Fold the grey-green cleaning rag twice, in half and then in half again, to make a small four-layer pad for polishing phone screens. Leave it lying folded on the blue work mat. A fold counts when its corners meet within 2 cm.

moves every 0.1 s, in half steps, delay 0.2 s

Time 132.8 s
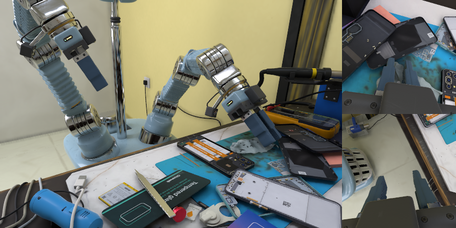C521 R462537390549587507531490405050e400522448 L559563371551565444426500433019e517544481

hold
L501494504
L498484513501500501500
L495474521503502503500
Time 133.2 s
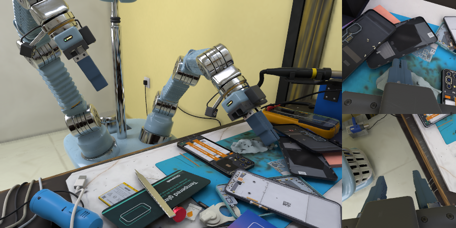C521 R462537390549587507531490405050e400522448 L559563371551566444426500433001e517544481

L491474528506508506500
L491482531508512509500
L494490522507510507500
hold
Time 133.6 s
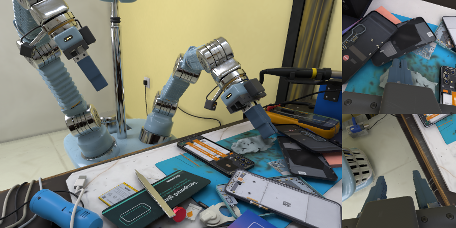C521 R462537390549587507531490405050e400522448 L557559375547568445424500435001e519540485

hold
hold
L500496503
hold
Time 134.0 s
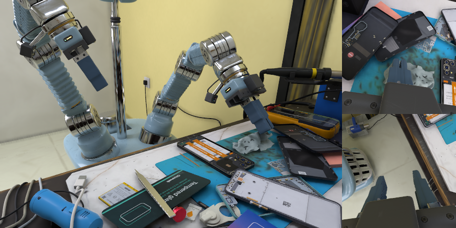C521 R462537390549587507531490405050e400522448 L557558377544571445422500438001e519540485

hold
hold
hold
hold
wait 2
